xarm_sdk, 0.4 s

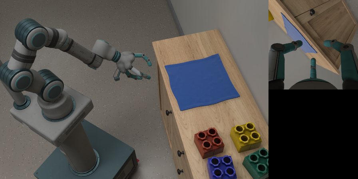R 459 -227 859, 37 -64 -67, 59 72 -37, 84, tips 0 -52 179, 45 26 179, -44 26 179. Camera -405 -928 2152, 45 42 -79, 57 -81 -11
arm.set_servo_cartesian([458.8, -226.9, 859.3, -151.3, 40.5, 160.2])
arm.set_gripper_position(386)
arm.move_thumb(0.0, -52.1, 178.7)
arm.move_index(44.7, 25.8, 178.9)
arm.move_middle(-44.3, 25.9, 178.8)

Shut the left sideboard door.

arm.set_servo_cartesian([458.7, -226.8, 872.8, -150.9, 40.3, 160.1])
arm.set_gripper_position(387)
arm.move_thumb(0.0, -52.3, 178.8)
arm.move_index(44.5, 26.1, 179.2)
arm.move_middle(-44.4, 26.3, 179.2)
